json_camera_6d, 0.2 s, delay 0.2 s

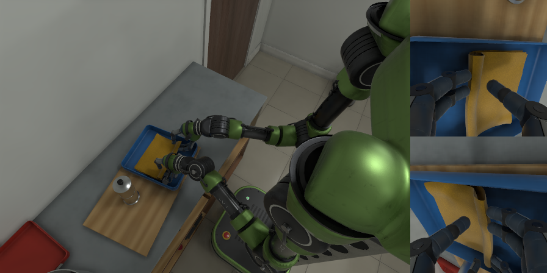R -120 35 1045, -54 50 68, 79 57 22, 21, tips 0 -20 145, 12 19 146, -12 19 146. L -170 138 983, -45 30 84, -79 -57 -22, 20, tips 0 19 145, 12 -18 147, -12 -18 146. Base. Camera 978, 4 -52 -85
{"right": {"position": [-0.120, 0.035, 1.045], "rotation": [0.273, -0.659, 0.700, 0.795, 0.565, 0.222], "gripper": 0.021, "thumb": [0.000, -0.020, 0.145], "index": [0.012, 0.019, 0.146], "middle": [-0.012, 0.019, 0.146]}, "left": {"position": [-0.170, 0.138, 0.983], "rotation": [-0.409, 0.765, -0.498, -0.793, -0.567, -0.221], "gripper": 0.020, "thumb": [0.000, 0.019, 0.145], "index": [0.012, -0.018, 0.147], "middle": [-0.012, -0.018, 0.146]}, "base": [0.000, 0.000, 0.000]}

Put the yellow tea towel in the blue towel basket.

{"right": {"position": [-0.119, 0.020, 1.021], "rotation": [0.291, -0.653, 0.699, 0.825, 0.541, 0.161], "gripper": 0.046, "thumb": [0.000, -0.032, 0.145], "index": [0.012, 0.031, 0.146], "middle": [-0.012, 0.031, 0.146]}, "left": {"position": [-0.170, 0.123, 0.958], "rotation": [-0.409, 0.765, -0.498, -0.823, -0.545, -0.160], "gripper": 0.046, "thumb": [0.000, 0.032, 0.145], "index": [0.012, -0.031, 0.147], "middle": [-0.012, -0.031, 0.146]}, "base": [0.000, 0.000, 0.000]}
